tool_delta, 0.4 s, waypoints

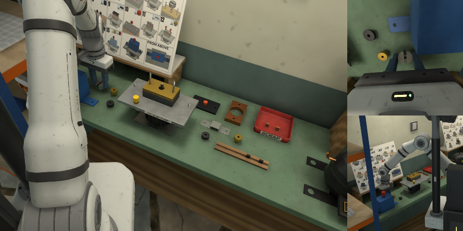R -228 615 733, 0 100 0, -91 0 41, 39. Base. Camera 648, 5 72 69, 100 -8 0

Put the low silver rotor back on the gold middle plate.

R506426379500500447492 B500500500
